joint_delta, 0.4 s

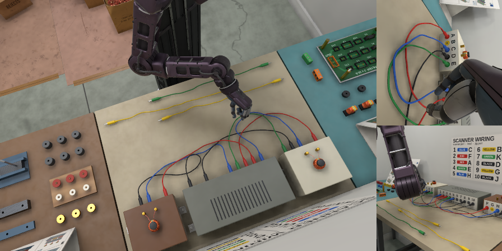R joints -11 21 -25 123 -18 -65 0, 390 -153 84, 26 -44 -86, 90 43 5, 8, tips 13 24 104, 13 54 105, 5 36 63, -9 34 56, -18 33 50. Torso joints 790. Base. Camera 544 -514 965, -28 23 -93, 72 69 -5

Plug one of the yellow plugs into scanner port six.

R367471565549382479594501t500500500i500501500m500500500r500500499l500500500 B500500500
